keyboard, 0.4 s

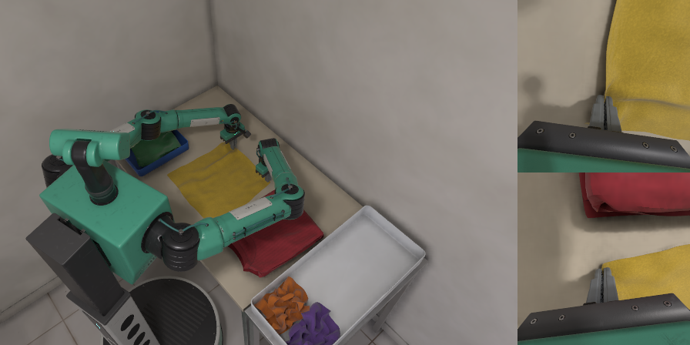R 39 1520 1150, 0 100 0, -72 0 -69, 2. L -123 1521 1342, 0 100 0, -76 0 -65, 2. Base. Camera 1543, 0 79 61, 100 0 0

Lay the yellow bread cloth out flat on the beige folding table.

R> z2 L> a1 r1
